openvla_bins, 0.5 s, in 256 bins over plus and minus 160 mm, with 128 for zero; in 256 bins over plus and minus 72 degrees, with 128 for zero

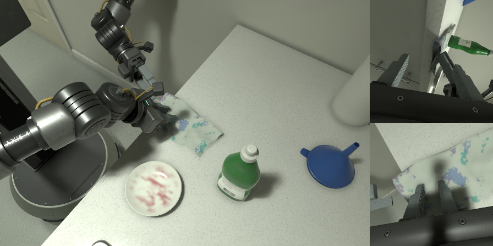R -45 -25 750, 56 6 83, 55 72 -42, 24. L -93 -93 799, 60 80 -10, 21 -28 -94, 77. Camera 651, 1 -51 -86

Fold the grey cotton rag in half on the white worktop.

125 126 128 128 128 128 56 128 128 128 128 128 128 177
